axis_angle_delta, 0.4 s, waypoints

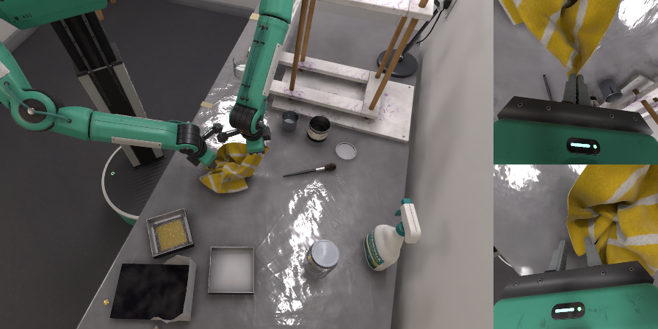R 457 238 17, -11 26 -96, 92 38 0, 31. L 529 402 101, -9 30 -95, -89 40 21, 2. Camera 1034 119 948, -47 21 -86, 43 90 -1

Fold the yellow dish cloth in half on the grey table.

right position: 0.0 0.0 -0.5; rotation: -0.17 -0.96 -0.22 0.3; gripper: 2.1
left position: 0.0 0.0 0.0; rotation: 0.23 0.67 -0.71 0.1; gripper: 0.0
